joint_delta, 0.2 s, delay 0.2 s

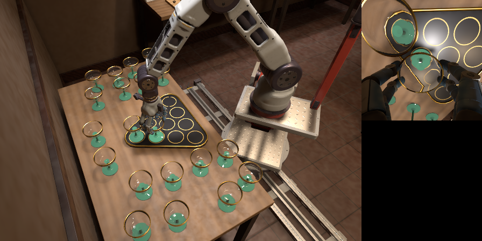R joints 58 35 111 0 34 131, 569 -437 104, 0 0 -100, -99 15 0, 71, tips 18 -47 147, 18 41 146, -18 41 147, -18 -45 146. Torso joints 380. Base. Camera 1179 -32 927, -61 -28 -75, -39 92 -2

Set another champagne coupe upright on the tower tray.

R500504500500496500502t500499500i500501501m500501501r500499501 B500500500
